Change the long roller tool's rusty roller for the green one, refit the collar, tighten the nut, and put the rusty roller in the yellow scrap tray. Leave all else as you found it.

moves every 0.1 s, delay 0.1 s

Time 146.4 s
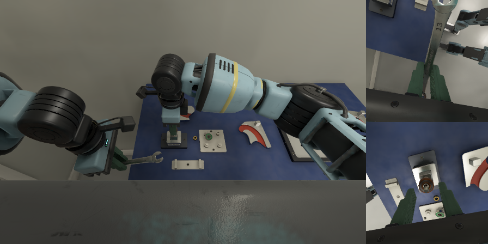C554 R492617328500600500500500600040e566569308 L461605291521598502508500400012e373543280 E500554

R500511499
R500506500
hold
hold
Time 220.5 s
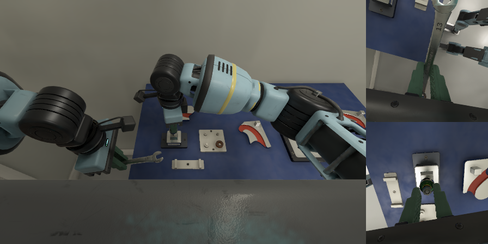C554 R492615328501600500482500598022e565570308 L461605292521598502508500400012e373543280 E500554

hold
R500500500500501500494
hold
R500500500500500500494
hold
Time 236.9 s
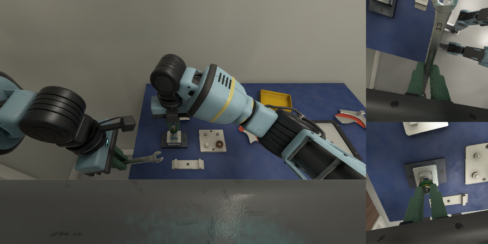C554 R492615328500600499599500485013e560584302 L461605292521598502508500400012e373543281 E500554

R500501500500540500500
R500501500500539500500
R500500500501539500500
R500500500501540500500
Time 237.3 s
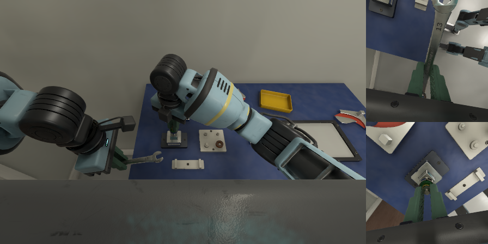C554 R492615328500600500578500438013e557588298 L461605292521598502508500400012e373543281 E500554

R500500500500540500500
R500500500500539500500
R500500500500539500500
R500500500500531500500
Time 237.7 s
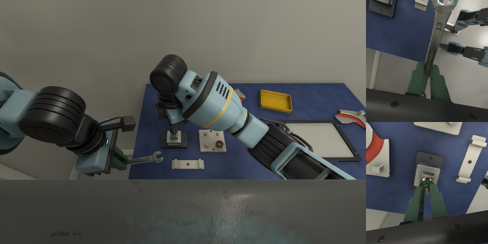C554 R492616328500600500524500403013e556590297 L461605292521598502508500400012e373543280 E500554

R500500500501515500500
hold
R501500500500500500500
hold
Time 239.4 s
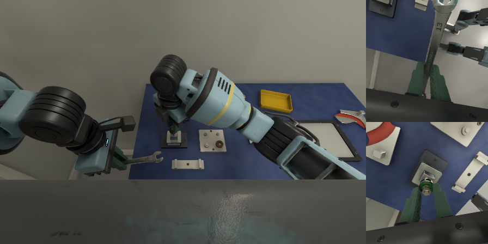C554 R492616328500600500581500441022e560585301 L461605292521598502508500400012e373543280 E500554

R500500501499450500500
R501500501499451500500
R500500500500451500500
R500500499500450500500
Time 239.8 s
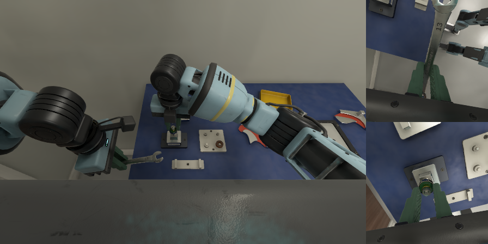C554 R492616328500600499599500511022e562580303 L461605292521598502508500400012e373543281 E500554

R500500500500450500500
R500499501499451500500
R501500500499451500500
R500500500500450500500
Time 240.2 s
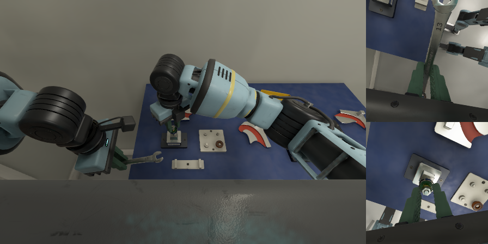C554 R492616328501600499565500576022e563575306 L461605292521598502508500400012e373543281 E500554

R500500500500450500500
R500499500500450500500
R500500499500451500500
R500500500500466500500
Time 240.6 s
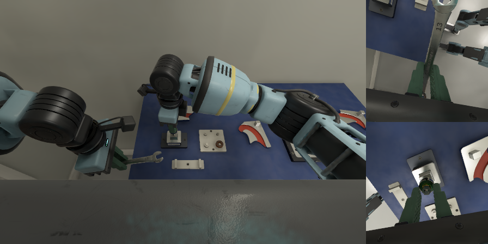C554 R492615328501600500496500600022e565571307 L461605292521598502508500400012e373543281 E500554

R501500500500485500500
hold
R500500500
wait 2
R500500500500501500494
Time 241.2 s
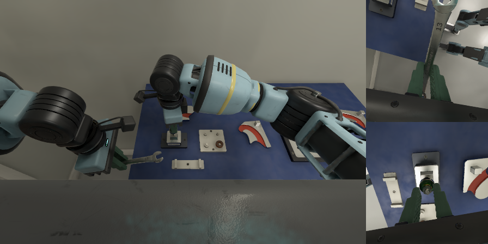C554 R492616328501600500483500599022e565570307 L461605292521598502508500400012e373543280 E500554

hold
R500500500500500500494
hold
R500500500500500500496
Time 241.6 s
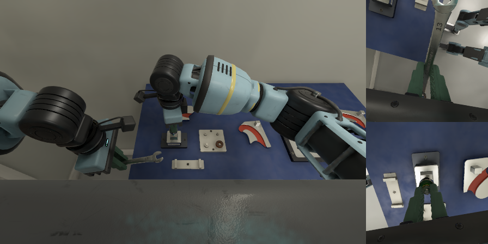C554 R492616328501600500483500599013e565571307 L461605292521598502508500400012e373543280 E500554

hold
R500500500500500500496
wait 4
R500500500500505500500
R500500500500520500500
R500500500500533500500
R500500500500539500500
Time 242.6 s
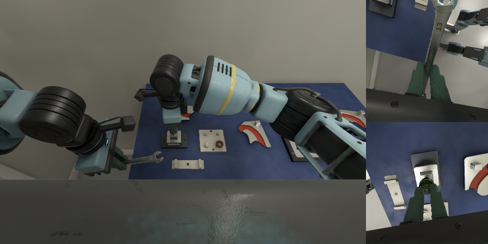C554 R492616328501600499510500599013e564572307 L461605292521598502508500400012e373543280 E500554

R500500500500540500500
R499500500500539500500
R499500500500539500500
R499500500501540500500
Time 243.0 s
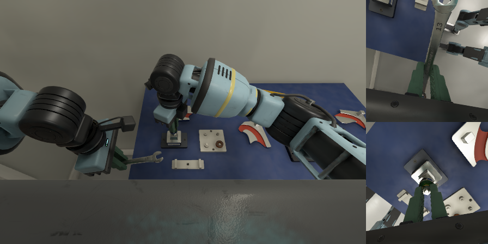C554 R492616328501600499559500581013e563576305 L461605292521598502508500400012e373543281 E500554

R500500500501540500500
R500500500500539501500
R500500500500539501500
R500500500500540500500
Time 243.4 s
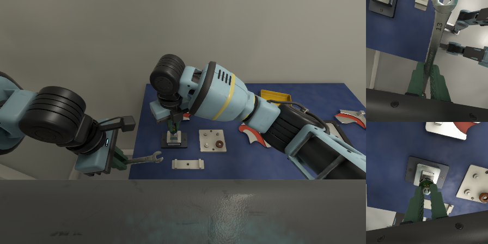C554 R492616328500600499596500527013e562581303 L461605292521598502508500400012e373543280 E500554

R500500500500540500500
R500500500500539500500
R500500500500539500500
R500500500500540500500
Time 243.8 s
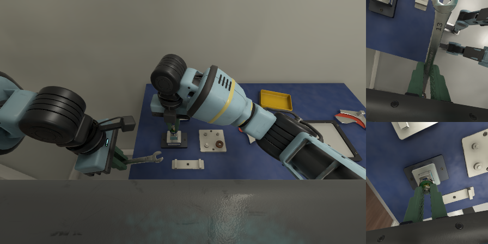C554 R492616328499600499595500468013e559586300 L461605292521598502508500400012e373543280 E500554

R500500500500540500500
R500500500501539500500
R500500500501539500500
R500500500500540500500
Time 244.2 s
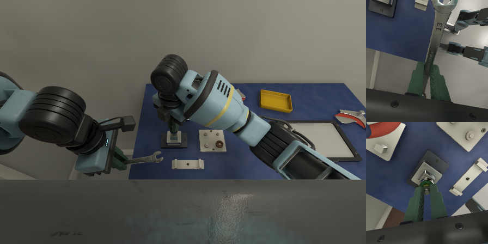C554 R492616328499600500566501425013e556590297 L461605292521598502508500400012e373543280 E500554

R500500500500540500500
R500500500500534500500
R500500500500519500500
R500500500500506500500
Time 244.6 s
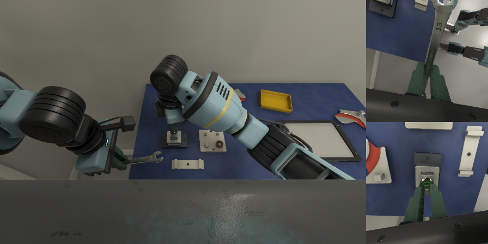C554 R492616328499600500518500402013e556591297 L461605292521598502508500400012e373543280 E500554

hold
hold
R500500500500500500515
R500500500500500500509
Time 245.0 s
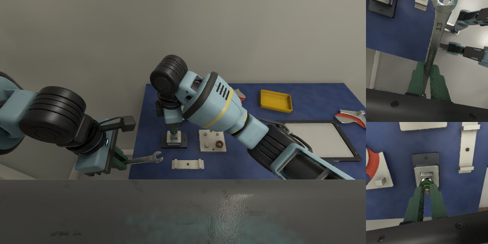C554 R492616328499600500517500401013e556591297 L461605292521598502508500400012e373543281 E500554

hold
hold
hold
hold
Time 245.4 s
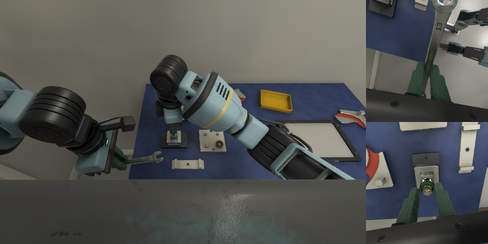C554 R492616328499600500517500401024e556591297 L461605292521598502508500400012e373543280 E500554

hold
hold
R500500500500494500500
R500500500500475500500
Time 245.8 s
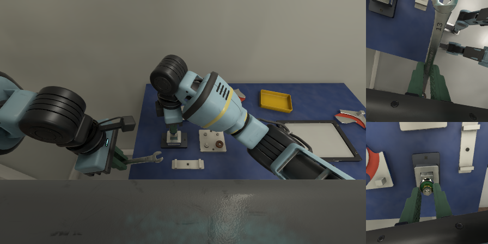C554 R492616328499600500520500402022e556590297 L461605292521598502508500400012e373543280 E500554

R501500500500458500500
R501500500500452500500
R500500500500451500500
R500500500499450500500
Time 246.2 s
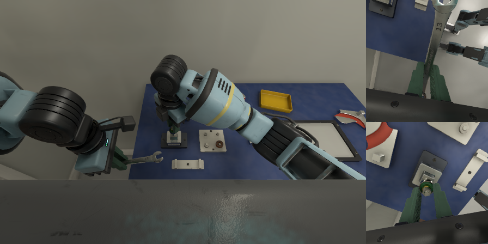C554 R492616328500600500583500444022e559586300 L461605292521598502508500400012e373543280 E500554

R500500500499450500500
R500499500500451500500
R500499500500451500500
R500500500500450500500
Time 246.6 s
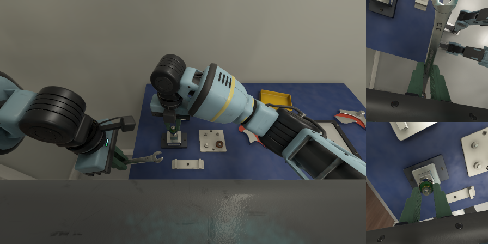C554 R492616328500600499600500506022e562580303 L461605292521598502508500400012e373543280 E500554

R500500500500450500500
R501500500499451500500
R501500500499451500500
R501500500500450500500
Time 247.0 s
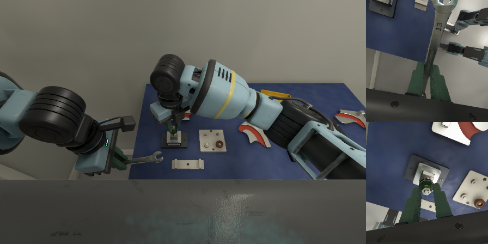C554 R492616328501600499562500578022e563576305 L461605292521598502508500400012e373543281 E500554

R499500500500450500500
R499500500500450500500
R500500500500450500500
R501499500500460500500
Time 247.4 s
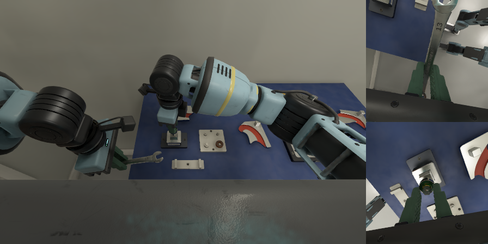C554 R492616328501600500493500600022e564572307 L461605292521598502508500400012e373543281 E500554

R500500500500480500500
hold
hold
R500500500500500500500
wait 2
R500500500500500500494
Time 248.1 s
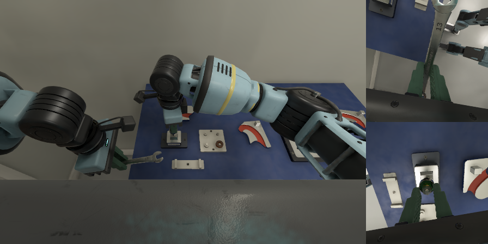C554 R492616328501600500483500599022e565571307 L461605292521598502508500400012e373543280 E500554

hold
R500500500500500500494
hold
R500500500500500500496
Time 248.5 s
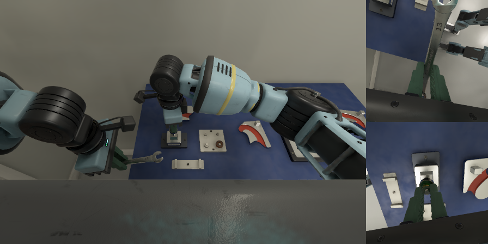C554 R492616328501600500483500599013e565571307 L461605292521598502508500400012e373543280 E500554

hold
R500500500500500500496
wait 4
R500500500500508500500
R500500500500524500500
R500500500500535500500
R500500500500539500500
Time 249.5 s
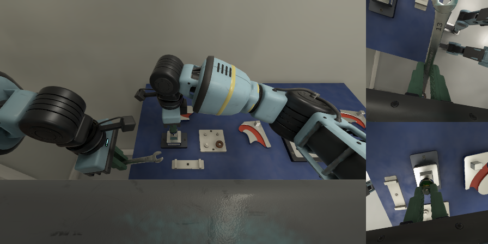C554 R492616328501600500506500600013e564573307 L461605292521598502508500400012e373543280 E500554

R500500500500539500500
R500500500500539500500
R500500500500540500500
R500500500500540500500
